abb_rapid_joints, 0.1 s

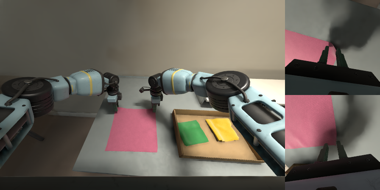R joints 108 4 -123 52 117 -71 -48, 565 -77 34, -17 0 -99, 99 -2 -17, 28. L joints 105 18 -113 58 -75 74 -54, 572 173 35, -17 0 -99, 99 -1 -17, 24. Torso joints 459. Base. Head 0 46. Camera 162 0 577, 70 0 -72, 0 -100 0
T_ROB_R: MoveAbsJ [107.7,4.0,-122.5,51.6,117.1,-70.5,-48.3], vmax, fine, tool0;
T_ROB_R: g_MoveTo 27.8;
T_ROB_L: MoveAbsJ [104.9,18.3,-112.6,58.3,-74.6,74.5,-53.8], vmax, fine, tool0;
T_ROB_L: g_MoveTo 24.5;
Set_torso [458.7];
Set_base [0.0,0.0,0.0];
Set_head [-0.1,45.7];

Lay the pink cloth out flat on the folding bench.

T_ROB_R: MoveAbsJ [108.8,3.5,-124.2,51.4,117.7,-68.5,-48.4], vmax, fine, tool0;
T_ROB_R: g_MoveTo 43.5;
T_ROB_L: MoveAbsJ [105.3,18.3,-112.7,58.7,-75.9,72.6,-53.1], vmax, fine, tool0;
T_ROB_L: g_MoveTo 43.2;
Set_torso [457.6];
Set_base [0.0,-0.1,0.0];
